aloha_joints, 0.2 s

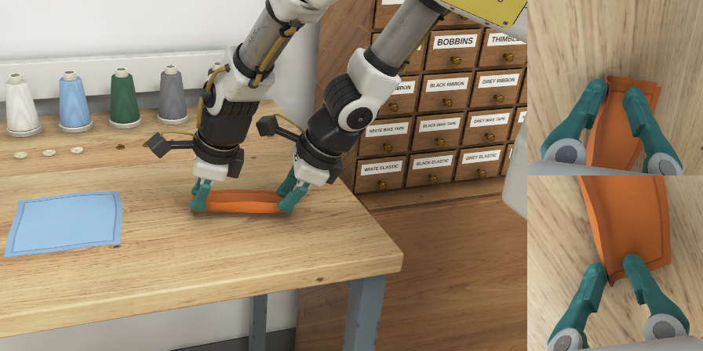R joints -56 58 -21 100 0 3 15, 466 77 31, 44 4 -89, 49 -84 21, 17. L joints 11 63 20 84 -43 20 -115, 584 146 31, 32 -4 -95, 49 -85 21, 17. Torso joints 759. Camera 130 801 489, 41 -78 -47, -88 -48 3
[0.197, 1.096, 0.342, 1.474, -0.747, 0.345, -2.000, 0.23, -0.973, 1.010, -0.363, 1.751, 0.000, 0.054, 0.255, 0.24, 0.759]

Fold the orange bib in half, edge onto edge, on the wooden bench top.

[0.167, 1.080, 0.303, 1.482, -0.760, 0.378, -1.980, 0.23, -0.906, 0.982, -0.285, 1.756, -0.007, 0.046, 0.236, 0.24, 0.759]
